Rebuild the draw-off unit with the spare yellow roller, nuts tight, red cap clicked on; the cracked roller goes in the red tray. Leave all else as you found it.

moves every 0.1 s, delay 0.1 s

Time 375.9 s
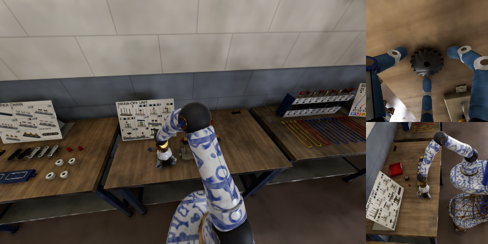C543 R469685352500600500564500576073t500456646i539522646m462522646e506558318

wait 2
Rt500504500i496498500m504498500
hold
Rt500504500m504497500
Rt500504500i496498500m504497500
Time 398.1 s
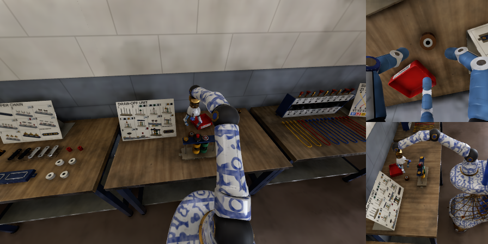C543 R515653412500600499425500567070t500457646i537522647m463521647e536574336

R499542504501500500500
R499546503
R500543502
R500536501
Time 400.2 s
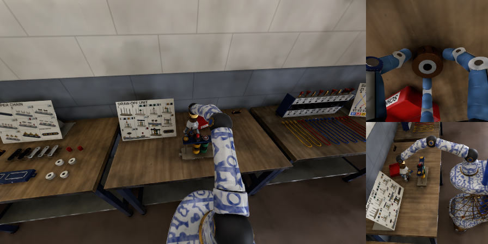C543 R515683413500600500425500566056t500465646i531518647m469518647e536587342

Rt500505500i495497500m505497500
Rt500505500i495497500m505497500
Rt500505500i499500500m505497500
Rt500499500m505497500
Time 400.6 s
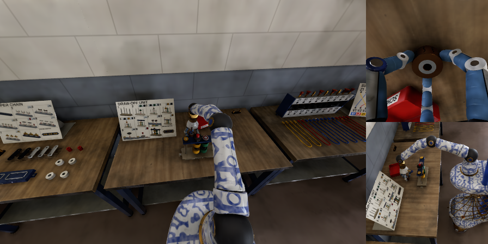C543 R515683413500600500425500566046t500469647i528516647m474515647e536587342

Rt500499500m502499500
Rt500504499i493496498m504497499
Rt500509497i489493496m508495496
Rt500511497i486492495m512493495
hold
R500498500
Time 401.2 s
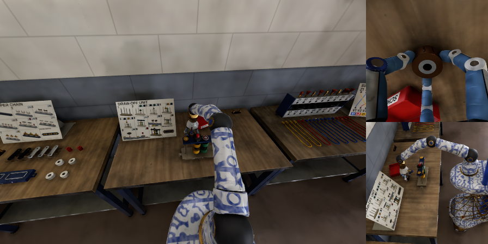C543 R515683413500600500425500566043t500470647i527516647m476514646e536587342

R500490500
R503481502
R513473507501500499500
R524469513503501499500
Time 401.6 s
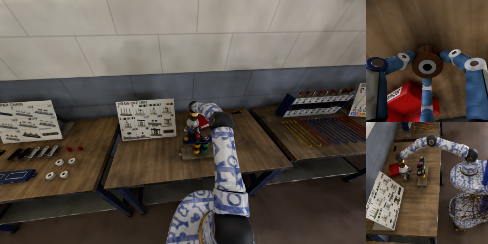C543 R517676415500600501425499566043t500470647i526516647m476514646e537584341

R536473518503500500500
R542478523504500500500
R542485523504500500500
R537489520503500500500
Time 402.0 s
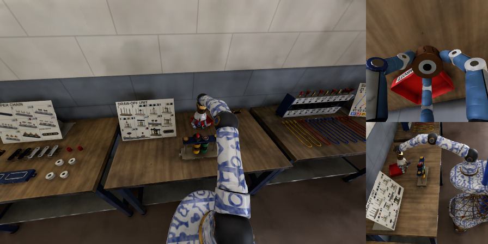C543 R533667424500600506425496567043t500470647i526516647m476514646e543586341

R527492515503500500500
R518495511
R509497505
hold
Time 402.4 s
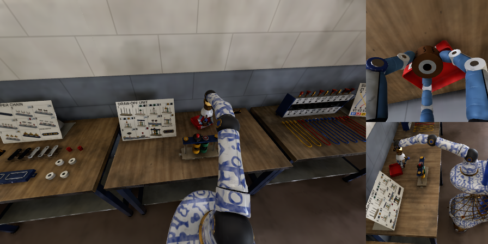C543 R541665428500600509425494566043t500470647i526516647m476514646e545591342

R501499500
R500499500
hold
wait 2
R500494494
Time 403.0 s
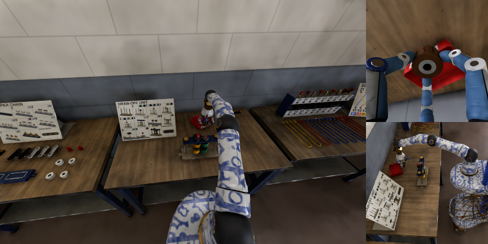C543 R542665429500600509425494566043t500470647i526516647m476514646e545591342

R500488488m511495496
R499481482
R498478479
R499481482
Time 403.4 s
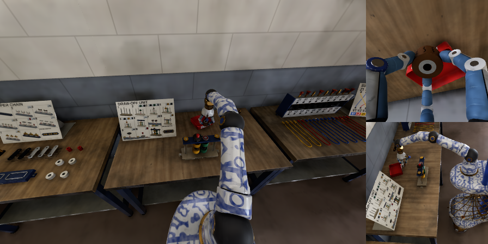C543 R541659423500600509426494566043t500470647i527516647m476514646e548578336

R500487487
R500494493
hold
hold
